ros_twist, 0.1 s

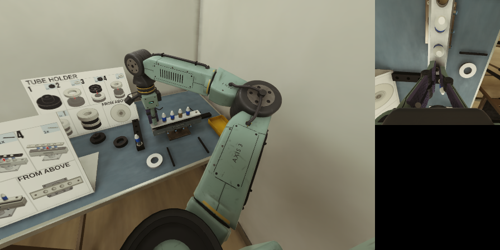R 692 4 121, 0 0 -100, -98 -20 0, 7. Base. Head -16 43. Camera 236 -23 494, 70 -20 -68, -28 -96 0

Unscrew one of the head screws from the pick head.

twist: {linear: {x: 0.000, y: -0.007, z: 0.001}, angular: {x: 0.00, y: -0.01, z: 2.13}}
gripper: {position: 0.000}
cmd_vel: {linear: {x: 0.000, y: 0.000}, angular: {z: 0.00}}
head: {pan: 0.00, tilt: 0.00}
